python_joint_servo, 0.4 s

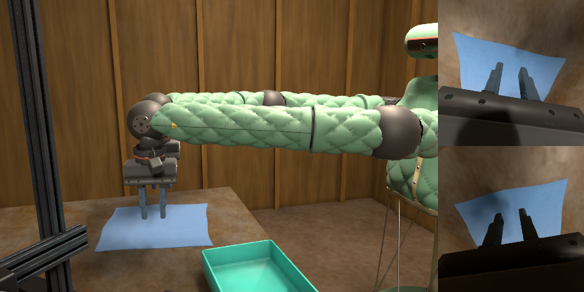R joints 98 -2 -91 37 95 -95 -43, 1032 92 906, 0 -1 -100, -99 14 0, 30. L joints 100 25 -99 46 99 -93 -78, 1063 296 907, 0 0 -100, 99 -15 0, 30. Torso joints 459. Camera 1083 1115 1240, -20 -95 -22, -98 21 -2
right.servo_j([1.703, -0.029, -1.593, 0.639, 1.660, -1.655, -0.757])
right.gripper.move(0.030)
left.servo_j([1.750, 0.434, -1.721, 0.805, 1.732, -1.618, -1.355])
left.gripper.move(0.030)
torso.move(0.459)

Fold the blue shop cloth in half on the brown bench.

right.servo_j([1.691, -0.021, -1.590, 0.650, 1.654, -1.642, -0.755])
left.servo_j([1.739, 0.438, -1.717, 0.812, 1.728, -1.607, -1.352])
